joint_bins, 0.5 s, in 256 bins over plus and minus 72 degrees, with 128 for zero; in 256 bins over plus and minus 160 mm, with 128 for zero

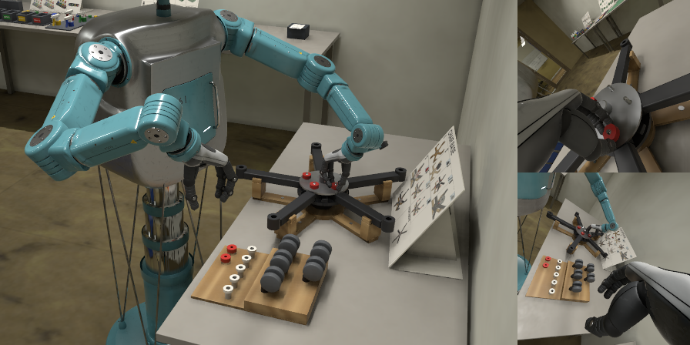R joints 61 57 -31 85 99 -96 -51, 473 -345 369, 0 0 -100, 26 97 0, 46, tips 15 16 125, 23 77 125, 6 77 126. L joints 68 33 -87 62 89 -104 -160, 423 299 109, 0 -1 -100, 98 -18 0, 16, tips 11 -28 124, 25 -61 125, 6 -58 124. Torso joints 388. Base. Camera 1126 -1109 941, -51 73 -46, 81 58 2

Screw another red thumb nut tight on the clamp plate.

128 128 128 128 128 128 128 122 128 128 128 128 128 128 128 128 128 129 127 126 129 125 127 123 1 126 141 133 129 121 131 128 126 130 128 128 128 128
